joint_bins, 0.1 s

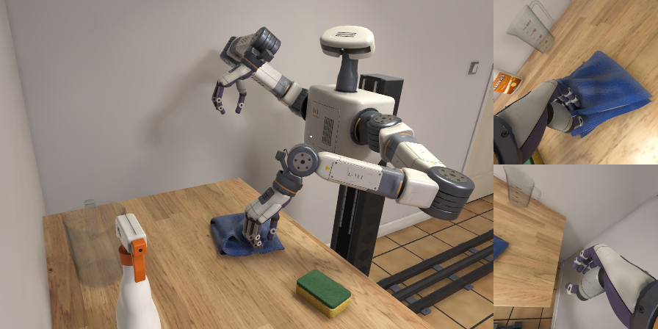R joints 124 18 -86 99 -92 101 -89, 489 -7 267, 0 0 -100, 97 -23 0, 32, tips 15 23 125, 21 70 125, 4 70 125, -13 71 122, -28 73 109. L joints 73 70 -66 108 74 -73 27, 538 334 27, -14 2 -99, -97 19 14, 18, tips 15 -30 125, 21 -63 125, 4 -63 125, -13 -64 122, -28 -66 109. Torso joints 627. Camera 915 981 521, -41 -83 -38, -90 43 4

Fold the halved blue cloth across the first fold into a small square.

128 128 128 128 128 128 128 86 128 128 128 128 128 128 128 128 128 128 128 128 128 128 128 128 127 128 127 128 127 127 28 128 126 128 128 129 128 128 129 128 128 129 128 128 130 128 128
